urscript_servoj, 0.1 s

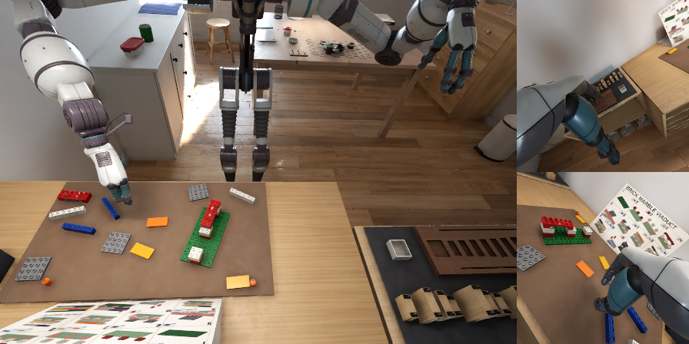R joints 95 73 -106 106 63 -30 24, 646 -394 94, 0 1 -100, 93 38 0, 19, tips 21 30 154, 22 86 155, 9 54 93. L joints 8 59 44 127 71 -100 14, 454 544 412, 0 0 -100, -100 0 0, 119, tips 21 13 152, 30 -130 154, 6 -130 154. Torso joints 532. Base. Camera 1140 -51 748, -66 9 -74, 6 100 6
servoj([1.6500, 1.2782, -1.8577, 1.8453, 1.1082, -0.5237, 0.4264]) # right
rq_move(214) # right
set_thumb([0.021, 0.030, 0.154]) # right
set_index([0.022, 0.086, 0.155]) # right
set_middle([0.009, 0.054, 0.093]) # right
servoj([0.1448, 1.0339, 0.7766, 2.2164, 1.2313, -1.7473, 0.2375]) # left
rq_move(0) # left
set_thumb([0.021, 0.013, 0.152]) # left
set_index([0.030, -0.130, 0.154]) # left
set_middle([0.006, -0.130, 0.154]) # left
set_torso([0.532])
set_base([0.000, 0.000, 0.0000])

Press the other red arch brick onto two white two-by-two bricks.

servoj([1.6110, 1.3478, -1.8316, 1.8401, 1.0369, -0.5253, 0.5329]) # right
set_middle([0.009, 0.055, 0.093]) # right
servoj([0.1447, 1.0350, 0.7760, 2.2169, 1.2310, -1.7480, 0.2382]) # left
